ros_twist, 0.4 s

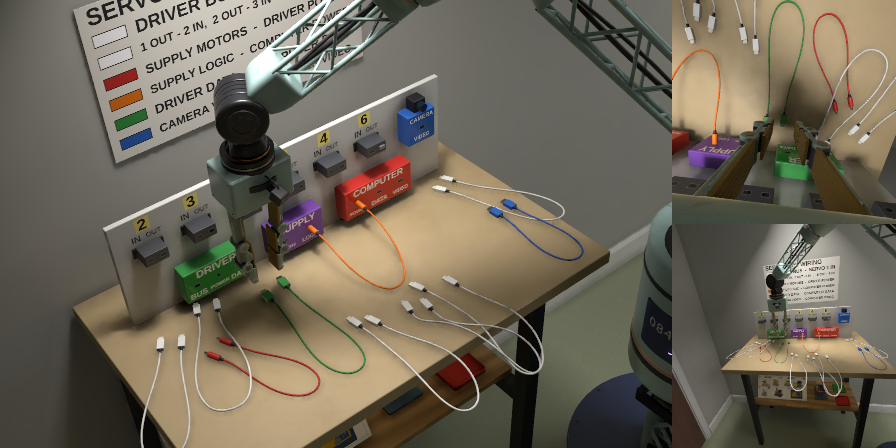R 758 -447 96, -1 -6 -100, 100 0 -1, 42. Base. Camera 1314 684 1198, -41 -65 -64, -81 59 -8

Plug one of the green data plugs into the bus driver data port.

twist: {linear: {x: 0.001, y: 0.004, z: -0.035}, angular: {x: -0.01, y: -0.01, z: 0.00}}
gripper: {position: 0.024}
cmd_vel: {linear: {x: 0.000, y: 0.000}, angular: {z: 0.000}}
